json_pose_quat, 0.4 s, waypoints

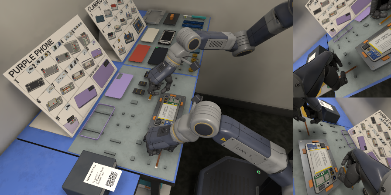R 494 -49 51, 0 0 -100, 77 64 0, 0, tips 17 36 107, 18 59 108, 6 43 73, -10 41 63, -21 39 58. L 432 181 34, 0 0 -100, -100 -2 0, 7, tips 18 -31 106, 18 -62 108, 6 -44 74, -10 -40 66, -21 -39 60. Base. Camera 346 537 636, 23 -67 -71, -95 -30 -3
{"right": {"position": [0.494, -0.049, 0.051], "rotation": [0.002, -0.425, -0.905, -0.001], "gripper": 0.000, "thumb": [0.017, 0.036, 0.107], "index": [0.018, 0.059, 0.108], "middle": [0.006, 0.043, 0.073], "ring": [-0.010, 0.041, 0.063], "little": [-0.021, 0.039, 0.058]}, "left": {"position": [0.432, 0.181, 0.034], "rotation": [0.001, -0.714, 0.700, 0.000], "gripper": 0.007, "thumb": [0.018, -0.031, 0.106], "index": [0.018, -0.062, 0.108], "middle": [0.006, -0.044, 0.074], "ring": [-0.010, -0.040, 0.066], "little": [-0.021, -0.039, 0.060]}, "base": [0.000, 0.000, 0.000]}

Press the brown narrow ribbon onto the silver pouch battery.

{"right": {"position": [0.524, -0.086, 0.042], "rotation": [0.001, -0.618, -0.786, 0.001], "gripper": 0.009, "thumb": [0.018, 0.029, 0.106], "index": [0.018, 0.065, 0.108], "middle": [0.006, 0.044, 0.074], "ring": [-0.010, 0.040, 0.065], "little": [-0.021, 0.039, 0.060]}, "left": {"gripper": 0.006, "thumb": [0.018, -0.032, 0.106], "middle": [0.006, -0.044, 0.075], "ring": [-0.010, -0.040, 0.067]}}
